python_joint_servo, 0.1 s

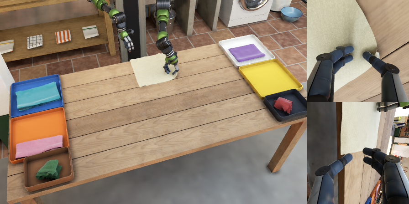R joints -23 -34 122 -2 -76 8, 362 -122 83, 76 21 -61, 59 16 79, 23, tips 0 -21 145, 12 19 146, -12 19 146. L joints -18 23 58 -38 -64 -108, 625 106 17, 1 0 -100, 74 67 0, 20, tips 0 19 145, 12 -18 146, -12 -18 146. Torso joints 715. Base. Camera 2047 -470 1393, -64 20 -74, 30 95 0
right.servo_j([-0.396, -0.585, 2.125, -0.027, -1.327, 0.132])
right.gripper.move(0.023)
right.move_thumb(0.000, -0.021, 0.145)
right.move_index(0.012, 0.019, 0.146)
right.move_middle(-0.012, 0.019, 0.146)
left.servo_j([-0.318, 0.407, 1.015, -0.671, -1.124, -1.876])
left.gripper.move(0.020)
left.move_thumb(0.000, 0.019, 0.145)
left.move_index(0.012, -0.018, 0.146)
left.move_middle(-0.012, -0.018, 0.146)
torso.move(0.715)
base.move(0.000, 0.000, 0.000)

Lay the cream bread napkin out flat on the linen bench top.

left.servo_j([-0.319, 0.404, 1.018, -0.670, -1.127, -1.877])
left.gripper.move(0.012)
left.move_thumb(0.000, 0.014, 0.145)
left.move_index(0.012, -0.014, 0.146)
left.move_middle(-0.012, -0.014, 0.146)
